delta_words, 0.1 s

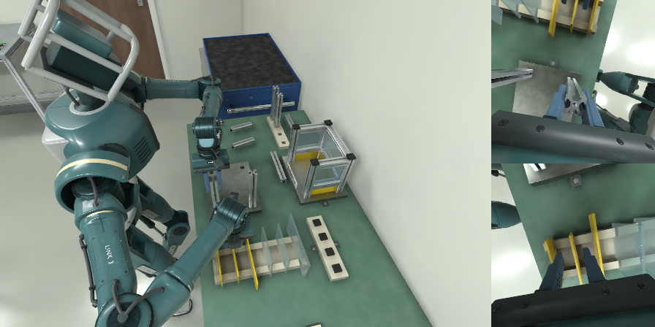R -38 760 392, -3 99 14, 98 0 20, 32. L -103 693 558, 5 97 -23, -98 0 -20, 25. Base. Camera 857, 0 73 69, 100 0 0

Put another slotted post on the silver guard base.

R down 8 L open 18 B500500500
